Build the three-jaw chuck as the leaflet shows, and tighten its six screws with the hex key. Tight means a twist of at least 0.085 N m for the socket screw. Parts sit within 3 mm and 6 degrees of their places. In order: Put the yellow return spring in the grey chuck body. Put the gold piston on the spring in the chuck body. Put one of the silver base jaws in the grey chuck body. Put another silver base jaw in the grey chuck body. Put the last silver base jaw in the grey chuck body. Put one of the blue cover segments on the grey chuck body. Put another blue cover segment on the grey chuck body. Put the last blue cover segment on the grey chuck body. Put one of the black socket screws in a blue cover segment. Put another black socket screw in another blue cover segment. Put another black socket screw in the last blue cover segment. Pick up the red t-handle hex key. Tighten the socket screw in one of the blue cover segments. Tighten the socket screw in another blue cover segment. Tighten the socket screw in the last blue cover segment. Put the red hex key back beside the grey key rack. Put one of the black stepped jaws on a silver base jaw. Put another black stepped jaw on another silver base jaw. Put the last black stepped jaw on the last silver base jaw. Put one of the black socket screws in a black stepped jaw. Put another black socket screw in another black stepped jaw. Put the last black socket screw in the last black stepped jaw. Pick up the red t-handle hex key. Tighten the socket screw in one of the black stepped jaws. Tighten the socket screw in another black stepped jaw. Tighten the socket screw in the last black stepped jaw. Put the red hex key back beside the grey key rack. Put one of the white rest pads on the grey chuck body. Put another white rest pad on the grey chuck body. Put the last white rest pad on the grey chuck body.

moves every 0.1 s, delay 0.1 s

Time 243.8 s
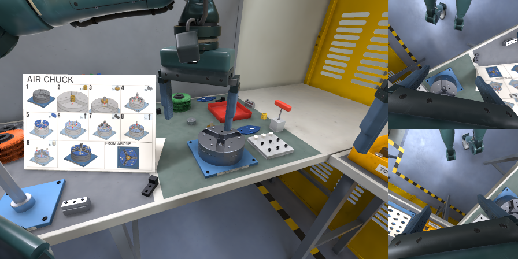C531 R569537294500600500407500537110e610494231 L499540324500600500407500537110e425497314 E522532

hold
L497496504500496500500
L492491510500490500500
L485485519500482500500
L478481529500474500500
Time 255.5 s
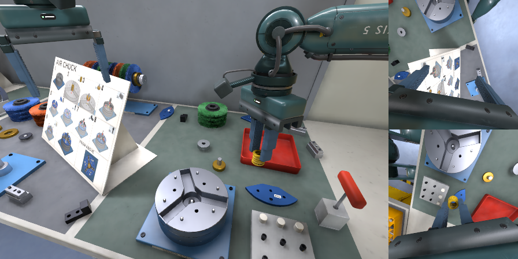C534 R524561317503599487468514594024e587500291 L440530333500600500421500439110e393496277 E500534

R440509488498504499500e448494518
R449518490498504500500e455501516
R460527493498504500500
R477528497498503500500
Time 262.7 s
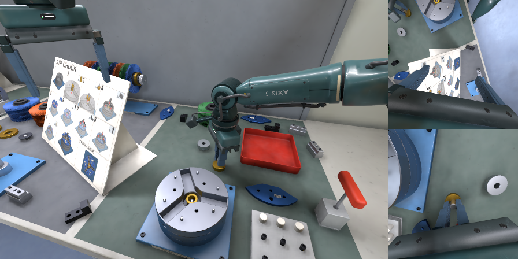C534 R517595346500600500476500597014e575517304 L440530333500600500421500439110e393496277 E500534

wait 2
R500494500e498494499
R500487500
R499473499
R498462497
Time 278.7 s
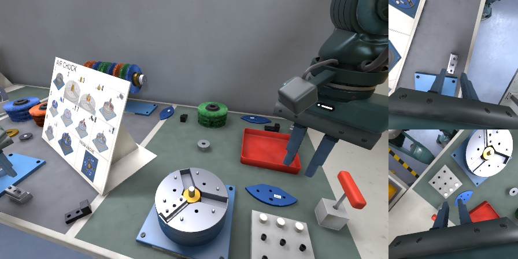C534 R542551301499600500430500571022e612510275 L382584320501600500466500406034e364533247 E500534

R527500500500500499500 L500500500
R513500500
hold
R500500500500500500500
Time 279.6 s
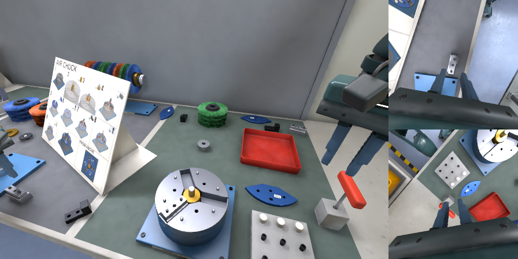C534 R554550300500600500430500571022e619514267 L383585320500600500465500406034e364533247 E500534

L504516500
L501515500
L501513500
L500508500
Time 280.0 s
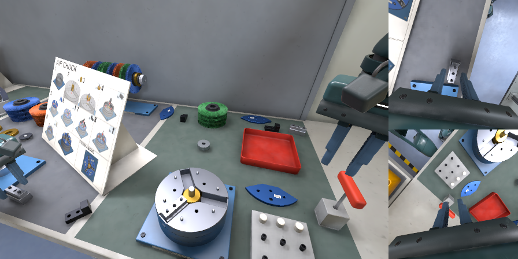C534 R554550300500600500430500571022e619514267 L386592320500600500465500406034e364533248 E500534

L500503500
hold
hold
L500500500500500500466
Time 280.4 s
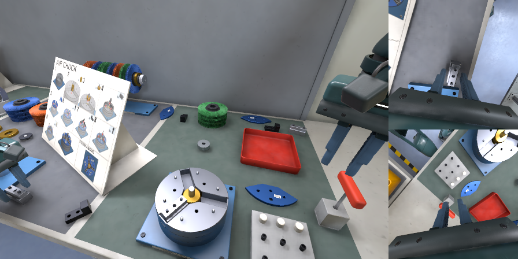C534 R554550300500600500430500571022e619514267 L386594320500600500465500406034e364534248 E500534

hold
hold
hold
hold
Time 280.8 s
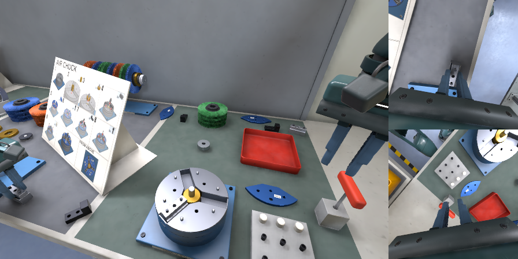C534 R554550300500600500430500571022e619514267 L386594320500600500465500406016e364534248 E500534

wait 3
L500494500
L500486500
L503472500
R501500500 L506459500
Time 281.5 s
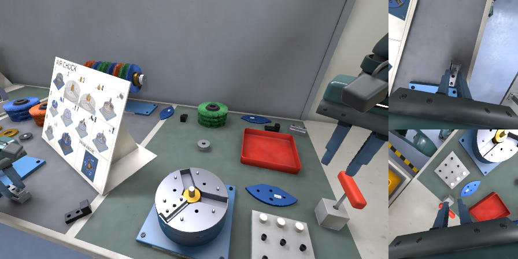C534 R554550300500600500430500571022e619514267 L386592320500600500465500406016e364533248 E500534

L513449499
L522445498500499500500
L536451496
L548461495500499500500
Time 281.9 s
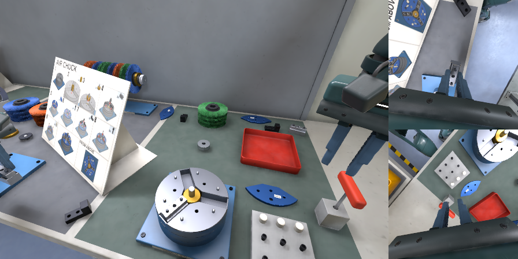C534 R554550300500600500430500571022e619515267 L391572320500600500465500406016e365529250 E500534

L556474494500499500500
L561484494500498500500
L564492494e516475525
L565497494500499499500e520474527
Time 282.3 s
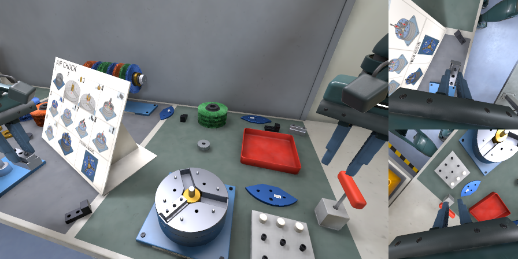C534 R554550300500600500430500571022e619515267 L413560317499600500467500406016e369521258 E500534

R500500500 L565498493500499499500e524475530
L566499493500499499500e529475532
L566500494500499499500e534475533
L566500494e539476533
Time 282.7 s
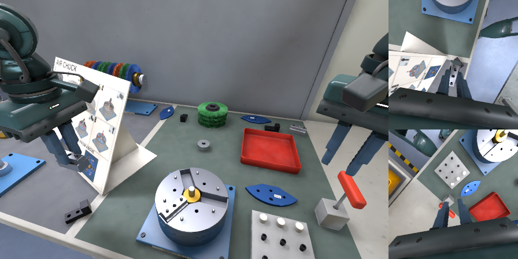C534 R554550300500600500430500571022e619514267 L440559314499600500469499405016e379510271 E500534

L565499494500499499500e543478532
L565499494e547480530
L566501494501499499500e552482528
L566502494500498499500e555485525
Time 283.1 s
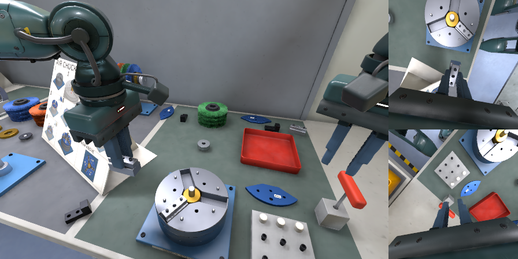C534 R554550300500600500430500571022e619514267 L471559310499600499470499405016e403498287 E500534

L565505494e557489522
L563509494500499499500
L555519495501499499500
L545527496
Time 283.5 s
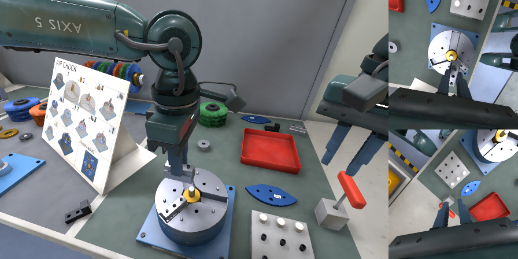C534 R554550300500600500430500571022e619514267 L494562308499600499472499404016e421495294 E500534

L527527499500499499500
L513522500
L504513501
hold
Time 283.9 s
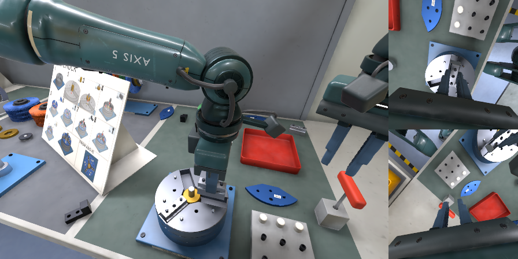C534 R554551300500600500430500571022e619515267 L507573306499600499473499404016e434500299 E500534

hold
hold
L501500501
L502502500
L503504499
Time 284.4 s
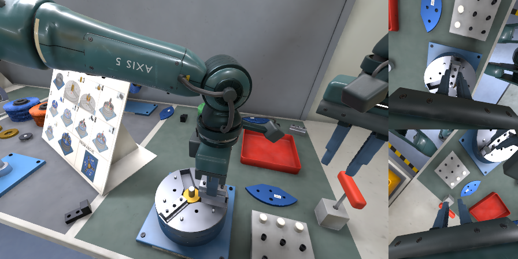C534 R554551300500600500430500571022e619515267 L507574306500600499473499404016e434500299 E500534

L503504499
L502504499
L501504500
L500504500500500499500
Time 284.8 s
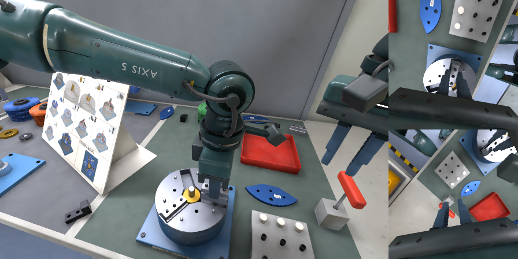C534 R554551300500600500430500571022e619515267 L508575306500600499473499404016e436500300 E500534

L500504500
L500505500
L500505500
L500506501e503499499
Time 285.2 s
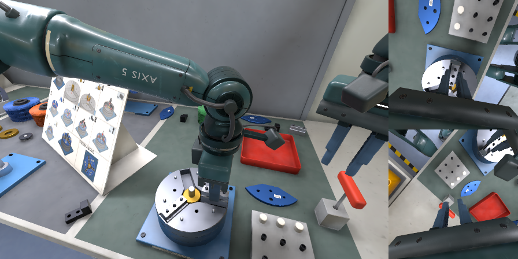C534 R554550300500600500430500571022e619515267 L508577306501600499473499404016e435501300 E500534

L500508501
L500499500500500500500
L501498500500500501500
hold
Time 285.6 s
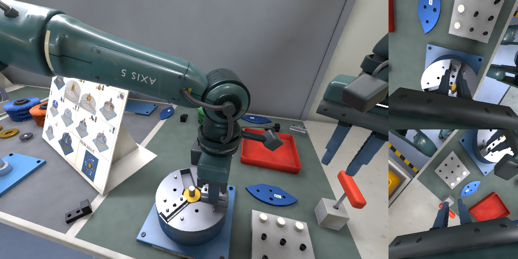C534 R554550300500600500430500571022e619515267 L508578306501600499473499404016e435501300 E500534

hold
hold
hold
L500496501
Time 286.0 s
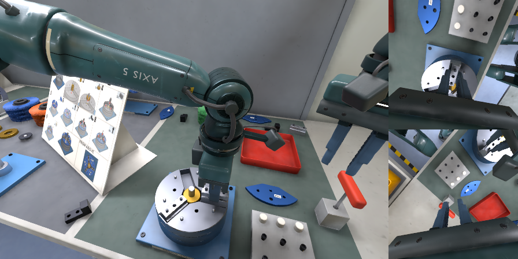C534 R554550300500600500430500571022e619514267 L508577306500600499473499404016e436500300 E500534

L500494501
L500493501
L500494500
L500496500
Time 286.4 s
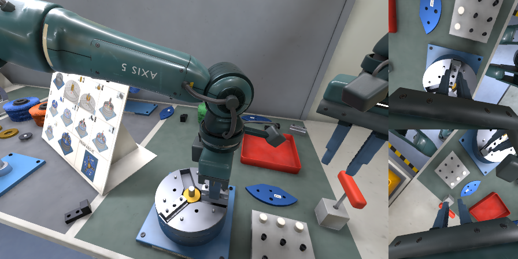C534 R554550300500600500430500571022e619514267 L508575306500600499473500404016e435500299 E500534

hold
hold
hold
L500500499
L499502499
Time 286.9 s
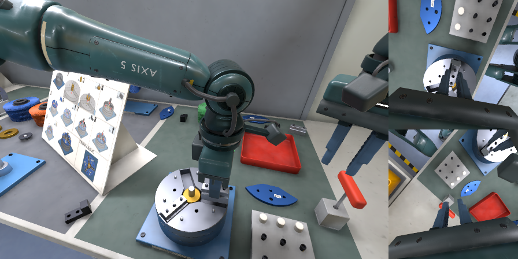C534 R554550300500600500430500571022e619514267 L508575306500600499473500404016e435500299 E500534

L499504499501500501500
L499505499
L500505499500500500500
L500505500
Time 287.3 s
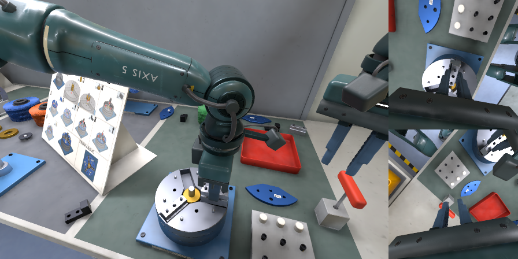C534 R554550300500600500430500571022e619514267 L508577306500600500473500404016e436500300 E500534

L500505500
L500506500
L500508500
L500510500
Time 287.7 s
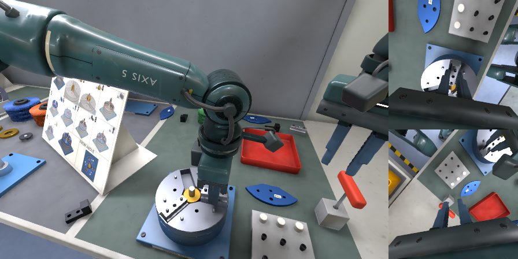C534 R554550300500600500430500571022e619514267 L508578306501600500473500404016e436501300 E500534

L500499500
hold
hold
hold
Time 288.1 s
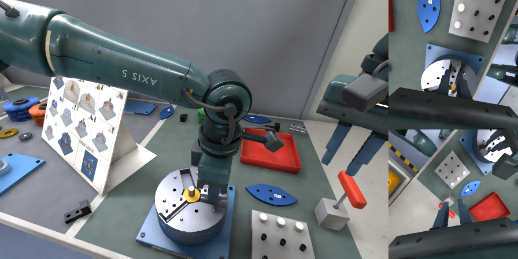C534 R554550300500600500430500571022e619514267 L508578306500600500473500404016e436501300 E500534

hold
hold
L500496500
L500493500
L500491500
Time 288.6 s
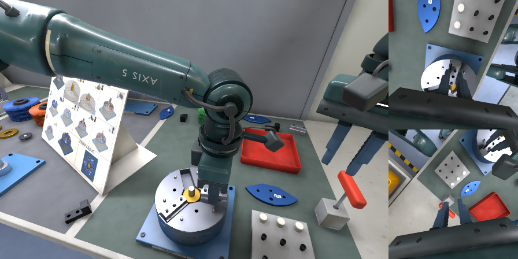C534 R554550300500600500430500571022e619514267 L508577306500600500473500404016e436501300 E500534

L500492500
hold
hold
hold
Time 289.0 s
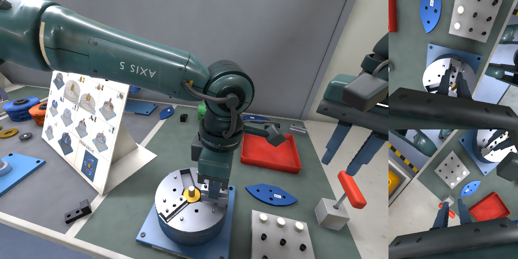C534 R554550300500600500430500571022e619514267 L508575306500600500473500404016e435500299 E500534

L500499500500500501500
hold
L500499500501500502500
L500499500501500502500
L500499500501500502500
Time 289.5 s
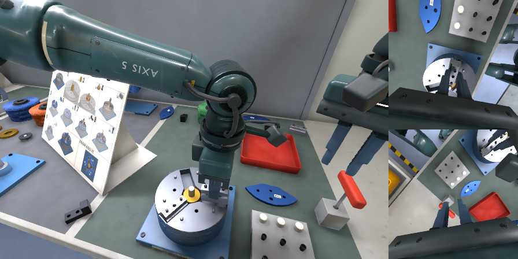C534 R554550300500600500430500571022e619514267 L508575306498600500473500404016e436499299 E500534

L500500500500500502500
L500500500500500502500
L501499499500500502500
L500499500501500502500
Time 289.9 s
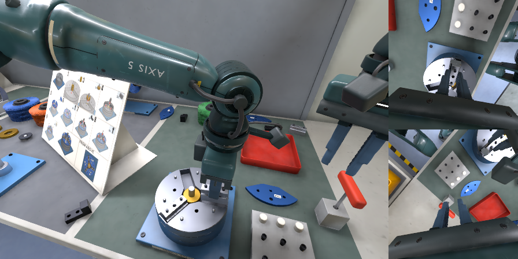C534 R554550300500600500430500571022e619514267 L508575306495600501473499404016e438499299 E500534

L500499500501500502500
L500499500501500502500
L500499500501500502500
L500499500501500502500
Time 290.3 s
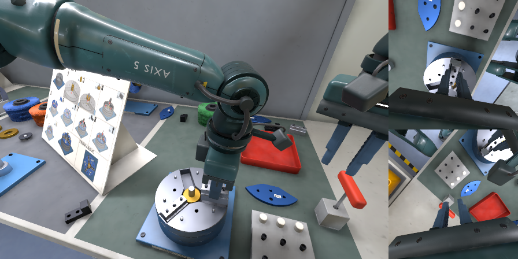C534 R554550300500600500430500571022e619514267 L508575306492600502473500404016e440498298 E500534

L500499500500500502500
L500499500500500502500
L500500500501500502500
L500501500501500502500
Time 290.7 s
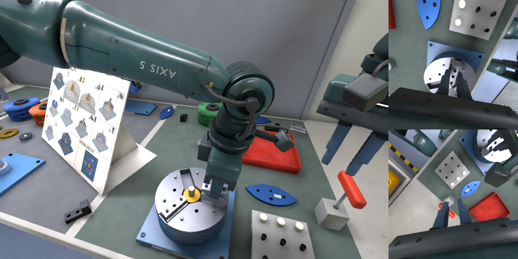C534 R554550300500600500430500571022e619514267 L508575306490599502473500404016e442498298 E500534

L500501499500500502500
L501502500
L501504500
L500505500
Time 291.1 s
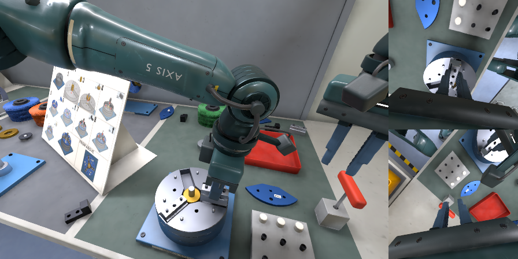C534 R554550300500600500430500571022e619514267 L508576306487599503473499404016e443498298 E500534

L500505500
L500505500
L500506500
L500508500
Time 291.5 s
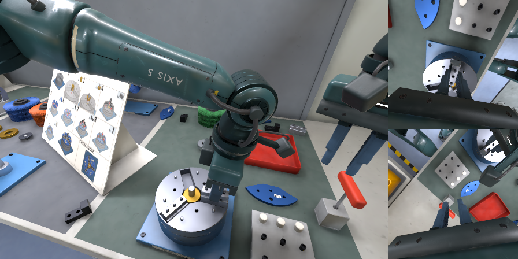C534 R554550300500600500430500571022e619515267 L508577306488599503473500404016e443499299 E500534

L500511500
L500499500
hold
hold
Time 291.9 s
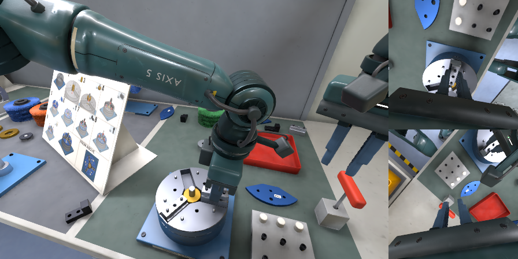C534 R554550300500600500430500571022e619515267 L508577306488599503473499404016e443499299 E500534

hold
hold
hold
L500497500
L500494500
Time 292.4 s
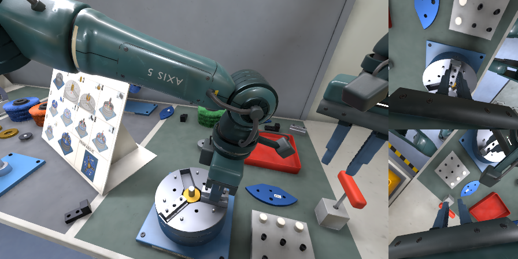C534 R554550300500600500430500571022e619514267 L508577306487599503473499404016e443499299 E500534

L500492500
L500493500
hold
L500498500
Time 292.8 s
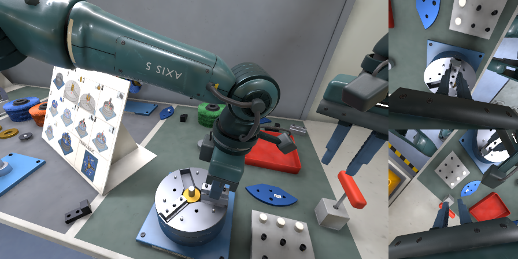C534 R554550300500600500430500571022e619514267 L508575306487599503473499404016e443498298 E500534

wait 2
L500500500
L500502500500500501500
L500505499
L500505500
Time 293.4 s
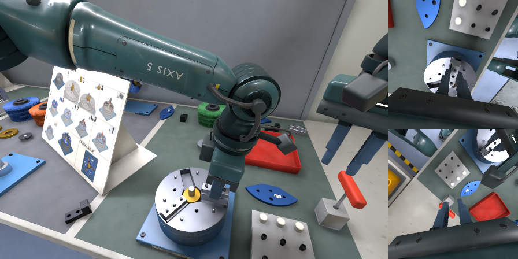C534 R554550300500600500430500571022e619514267 L508576306486599503473499404016e444499299 E500534

L500505500
L500505500
L500505499
L500505499
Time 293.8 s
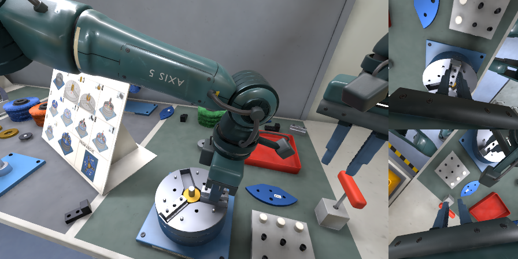C534 R554550300500600500430500571022e619514267 L508578306486599503473499404016e444499299 E500534

L500505500
L501505500
L501505500
L501505500
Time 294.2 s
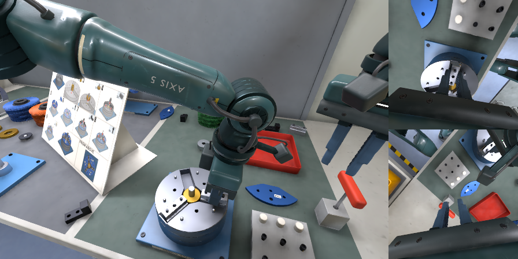C534 R554550300500600500430500571022e619514267 L508581306486599503473499404016e445501300 E500534

L500503500
L500501499
hold
hold
L500500500500500500510
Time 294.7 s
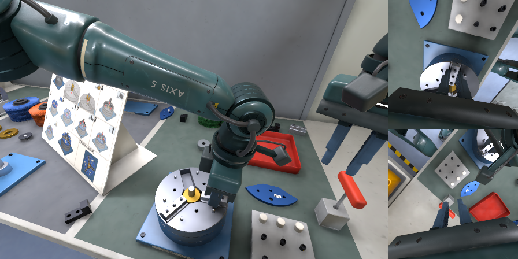C534 R554550300500600500430500571022e619514267 L508582306486599503473499404016e444501300 E500534

L500500500500500500506
hold
hold
hold
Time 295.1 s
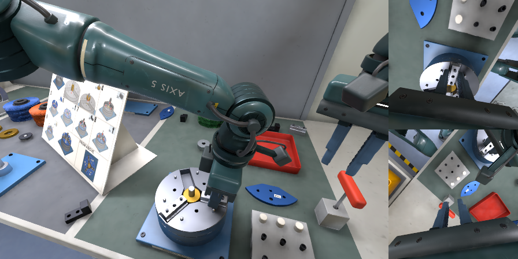C534 R554550300500600500430500571022e619514267 L508582306486599503473499404022e444501300 E500534

hold
L500494499
L500483499
L498473501
L495470504500500499500
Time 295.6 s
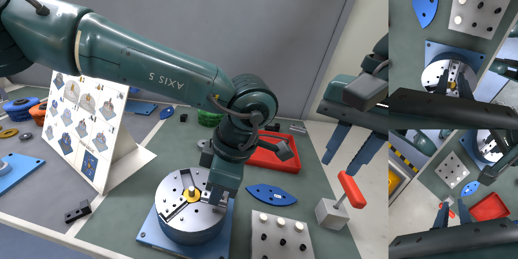C534 R554550300500600500430500571022e619514267 L508577306486599503473499404022e444500299 E500534

L487473511499500497500
L474480520499500494500e463497496
L467487525498500493500e456502497
L468492524498500493500
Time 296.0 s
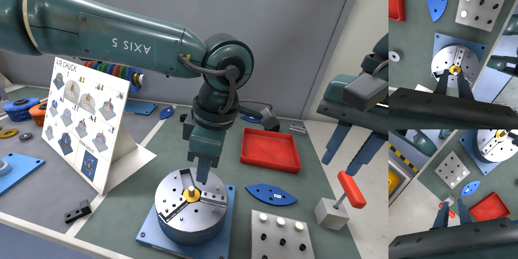C534 R554550300500600500430500571022e619514267 L499566313494600502473500404022e429497297 E500534

L475495520499500495500
L482497514499500497500
L489499509499500498500
L495500504
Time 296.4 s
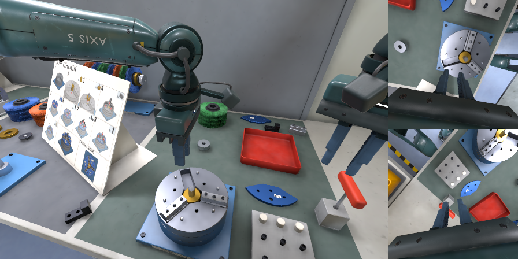C534 R554550300500600500430500571022e619515267 L491565319500600500473500404022e420500296 E500534

hold
hold
hold
B500500506
B500500516
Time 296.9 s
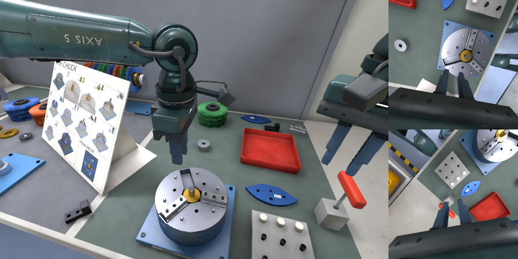C534 R554550300500600500430500571022e619515267 L490565320500600500473500404022e419500296 E500534

B500500529
B499500540
B499500551
B499500559
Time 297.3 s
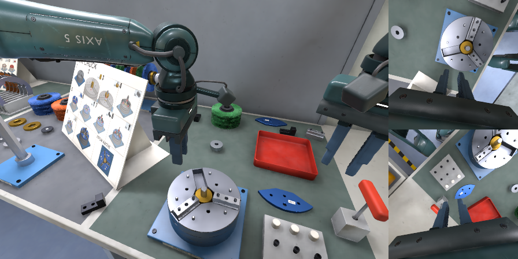C534 R554550300500600500430500571022e620514265 L490565320500600500473500404022e420500298 E500534

B500500567
B500500572
B499500577
B499500580
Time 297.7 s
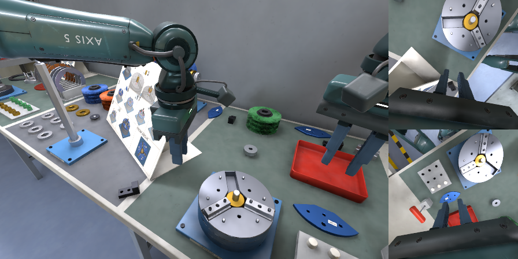C534 R554550300500600500430500571022e619514267 L490565320500600500473500404022e419500296 E500534

B499500581
B499499578
B499499575
B499500572
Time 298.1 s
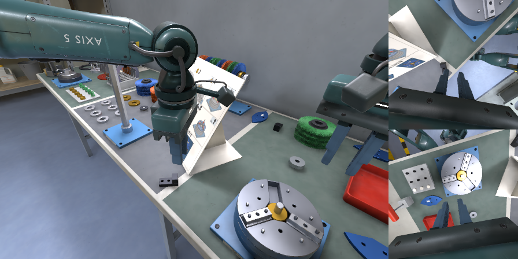C534 R554550300500600500430500571022e620514264 L490565320500600500473500404022e421500299 E500534

B500500565
B500500558
B500500548
B499500537
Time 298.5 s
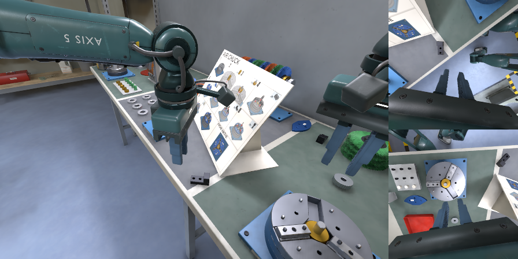C534 R554550300500600500430500571022e619514267 L490565320500600500473500404022e419500296 E500534

B499500526
B500500514
hold
hold
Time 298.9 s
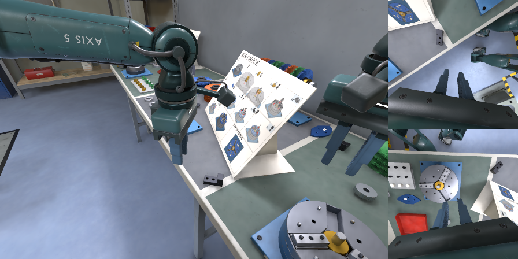C534 R554550300500600500430500571022e619514267 L490565320500600500473500404022e419500296 E500534

hold
hold
hold
E498500
E481500
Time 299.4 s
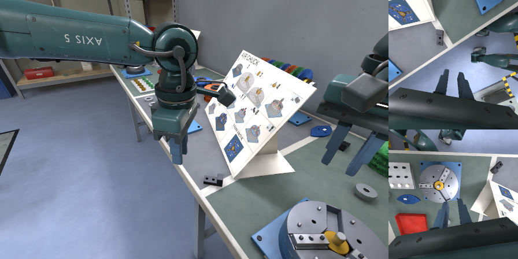C534 R554550300500600500430500571022e619514267 L490565320500600500473500404022e419500296 E500534

E451500
E417500
E392500
E386500
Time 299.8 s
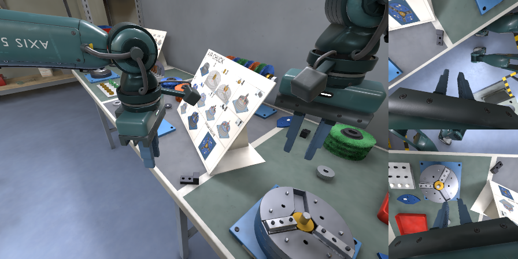C534 R537550311500600500416500555022e608514292 L471565316500600500494500400022e406500278 E488534

E399500
E430500
hold
hold
